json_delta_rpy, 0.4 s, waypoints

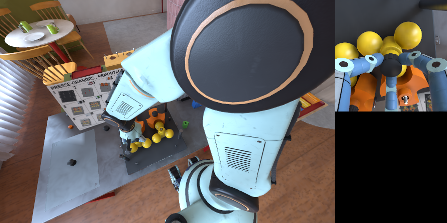R 274 257 931, 1 0 -100, 74 68 0, 27, tips 0 -21 145, 18 10 145, -19 11 145. Base. Camera 38 184 1489, 49 -21 -85, -38 -92 0

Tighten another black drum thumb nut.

{"arm": {"rotation": {"roll": -0.1, "pitch": 0.0, "yaw": -3.5}, "grip": 0.09, "thumb": {"thumb_x": 0.0, "thumb_y": 16.4, "thumb_z": -7.6}, "index": {"index_x": -21.2, "index_y": -6.8, "index_z": -11.3}, "middle": {"middle_x": 18.7, "middle_y": -17.6, "middle_z": -12.6}}, "base": {"forward": 0.0, "left": -0.1, "turn_left": 0.0}}
